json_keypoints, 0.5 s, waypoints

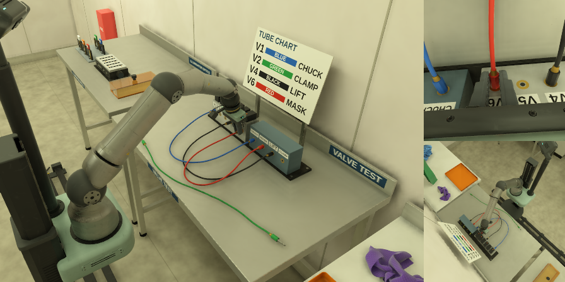R 709 128 68, 27 0 -96, 0 100 0, 14. Base. Camera -93 -887 907, 45 69 -57, 83 -55 0
{"arm": {"points": [676.5, 128.3, 183.7, 708.7, 111.5, 68.1, 708.9, 145.1, 68.1]}, "base": [0.0, 0.0, 0.000]}

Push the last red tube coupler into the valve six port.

{"arm": {"points": [684.9, 128.3, 183.0, 718.5, 118.0, 67.8, 718.6, 138.0, 67.8]}, "base": [0.0, -0.6, 0.000]}
